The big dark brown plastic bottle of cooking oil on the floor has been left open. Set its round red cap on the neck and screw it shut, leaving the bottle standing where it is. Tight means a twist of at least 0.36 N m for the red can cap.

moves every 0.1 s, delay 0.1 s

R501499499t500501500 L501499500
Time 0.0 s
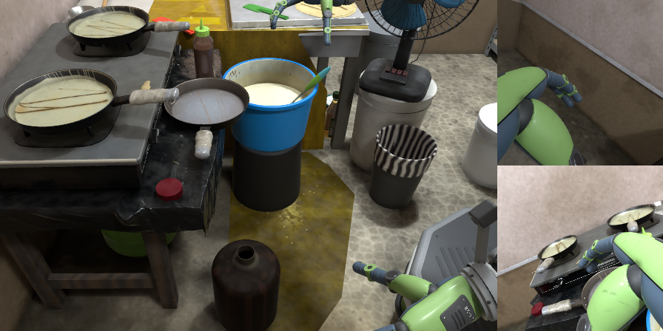C542 R531603485457552426410483540118t515472641i523610644m506610644e622501495 L530619316430557542554505584118t515527641i523390644m506390644e598499301

R497500493504498502500t500503501i500498500m500499500
R490502482509495504500t500511504i500491501m500494500
R481506468517491508500t500503501i500499500m500499500
R473509455524487511500i500501500m500499500 L500500499
R468511446530485513500t500500499i500498499m500496500
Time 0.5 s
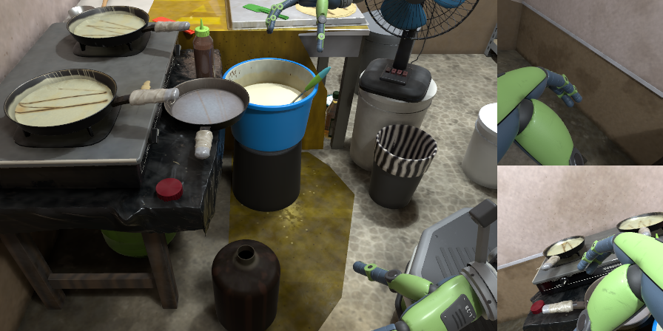C542 R527605479459559430409473531114t515478643i523606644m506608644e620501493 L530619316430558542554505584118t515527641i523390644m506390644e598499302

R466512442532484514500i500500499m500499500
R466513440532484514500t500505501i500496500m500496500 L501499499
R466513440532483514500t500507501i500498500m500499500
R467513440533483514500t500516502i500491501m500496500
R467513440533483514500t500503500i500497500
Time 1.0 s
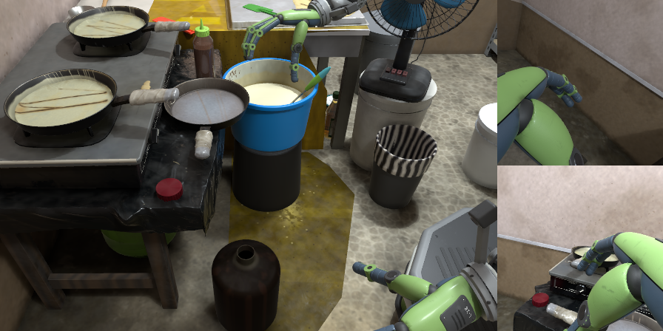C542 R513612456459578453414450491104t515484644i523602644m506604644e609503484 L530619316430558542554505584118t515527641i523390644m506390644e598499301

R467514440533484514500t500498499i500495500m500495500
R467515440532483514500t500497497i500496500m500495500e466508449
R465517443531484512500t500498501i500495500m500495500e463509432
R462520448529484510500t500503499i500495500m500495500e463513418
R458523453527485506500i500496500m500495500e464520410
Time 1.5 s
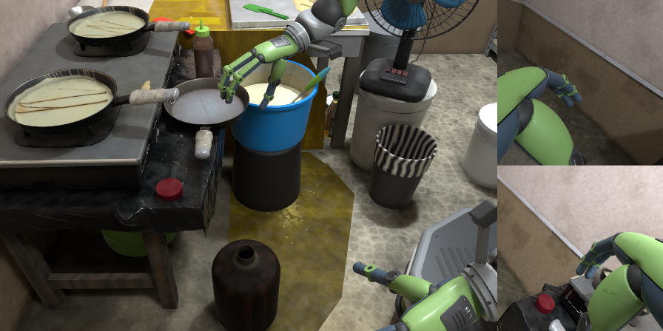C542 R497619432452586481432450447094t515486645i523594644m506596644e595506465 L530619316430558542554505584118t515527641i523390644m506390644e598499301

R451527459525485502500t500504498i500496500m500495500e466532416
R444531464523486497500t500501499i500496500m500495500e467543435
R441535472520488493500m500496500e467555456
R441536479517490490500t500504499i500498500m500497500e468564468
R448533486514492490500t500504500
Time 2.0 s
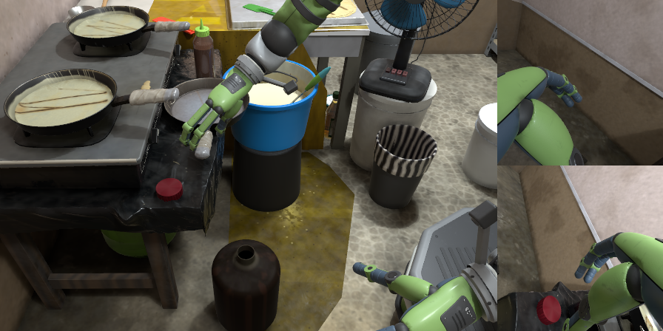C542 R475633417456590500446474420083t515490643i523588644m506589644e580520434 L530619316430558542554505584118t515527641i523390644m506390644e598499301

R456528490511494491500t500504501m500499500
R467521493508496493500t500506502i500494500m500497500
R477515496506498495500t500501500i500499500m500499500
R487509498504499497500i500501500
Rm500501500
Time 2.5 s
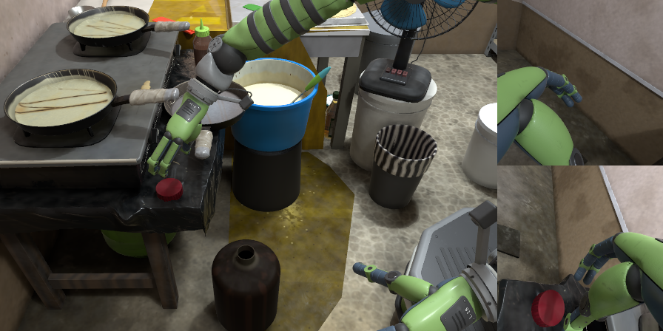C542 R460643413467594510451492413075t515495644i523585644m506586644e571545425 L530619316430558542554505584118t515527641i523390644m506390644e598499301

hold
R500499500
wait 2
R499508499499503499500
R497518498499506498500
R494531498500509496500
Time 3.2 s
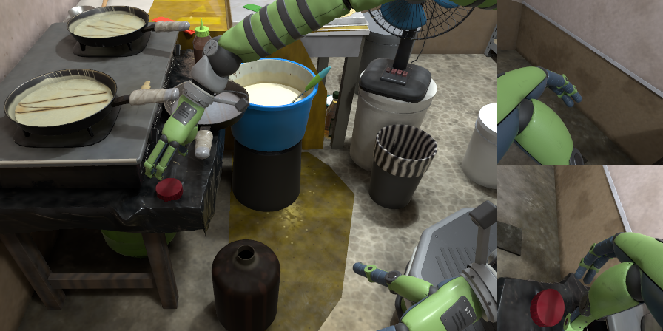C542 R458645413467594511450493413077t515495644i523586644m506587644e570549424 L530619316430558542554505584118t515527641i523390644m506390644e598499301

R492538498500510495500
R493537498500508494500
R495531498500505494500
R497521499500502495500
R498513499501500496500
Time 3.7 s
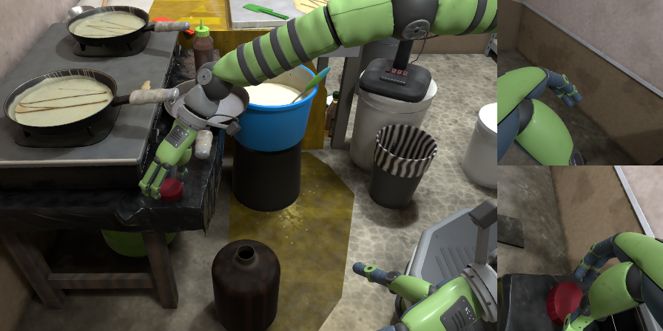C542 R456659413477596514440497420077t515495644i523586644m506587644e568567423 L530619316430558542555505584118t515527641i523390644m506390644e598499301

R500507500
hold
hold
Rt500503501i500497500m500497500
Rt500508501i500492500m500492500
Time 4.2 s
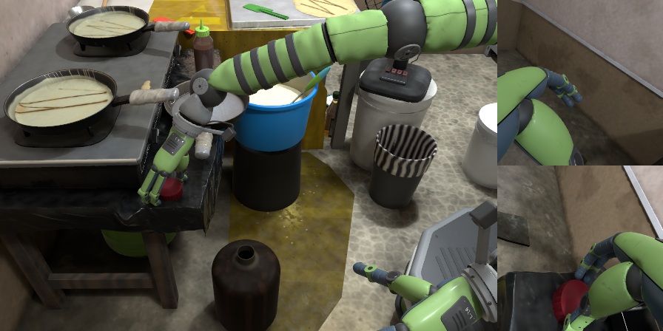C542 R455662412480597515440500420076t515495644i523586644m506587644e568575425 L530619316430558542554505584118t515527641i523390644m506390644e598499301

Rt500512502i501488500m500488500
Rt500511501i501489500m500489500
Rt500502501i500499500m500500499
Rt500506501i499497499m500499498
Rt500512502i499494498m500497498
hold
R502500501t501513502i499491499m500493499
R503494501
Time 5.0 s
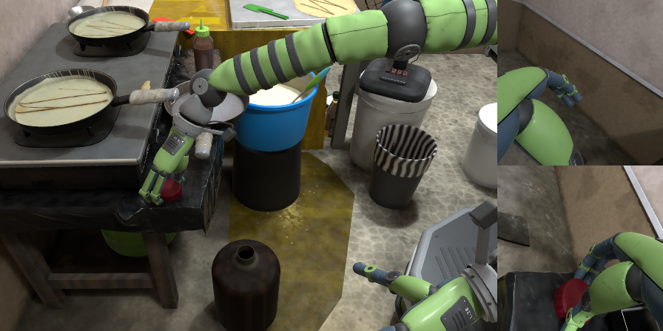C542 R455662412480597515440500420061t515504646i523580643m506580643e568575425 L530619316430558542554505584118t515527641i523390644m506390644e598499301

R504487502t501512502
R508478502499500503500
R513472500499500507500e503442486
R517473496499500509500
R518478495499500509500
